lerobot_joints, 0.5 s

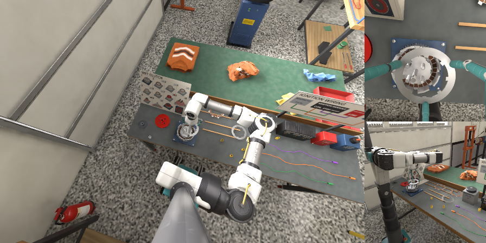R joints 84 11 -94 101 -97 86 18, 370 107 141, 0 0 -100, -31 -95 0, 110, tips 0 -59 199, 52 32 199, -54 32 199. Torso joints 476. Base. Camera 30 19 1116, 34 15 -93, 41 -91 0
{"j1.pos": 83.6, "j2.pos": 11.1, "j3.pos": -93.8, "j4.pos": 100.8, "j5.pos": -97.4, "j6.pos": 86.5, "j7.pos": 18.4, "grip.pos": 63, "thumb_x.pos": 0.0, "thumb_y.pos": -59.4, "thumb_z.pos": 198.9, "index_x.pos": 52.4, "index_y.pos": 32.2, "index_z.pos": 199.1, "middle_x.pos": -54.5, "middle_y.pos": 32.3, "middle_z.pos": 199.1, "t1.pos": 476.3, "forward.pos": 0.0, "left.pos": 0.0, "turn_left.pos": 0.0}

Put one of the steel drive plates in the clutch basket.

{"j1.pos": 79.5, "j2.pos": 7.8, "j3.pos": -96.7, "j4.pos": 98.6, "j5.pos": -101.6, "j6.pos": 83.3, "j7.pos": 21.8, "grip.pos": 54, "thumb_x.pos": 0.0, "thumb_y.pos": -35.6, "thumb_z.pos": 197.8, "index_x.pos": 23.4, "index_y.pos": 14.1, "index_z.pos": 196.2, "middle_x.pos": -26.5, "middle_y.pos": 15.3, "middle_z.pos": 197.2, "t1.pos": 476.3, "forward.pos": 0.0, "left.pos": -0.1, "turn_left.pos": 0.0}
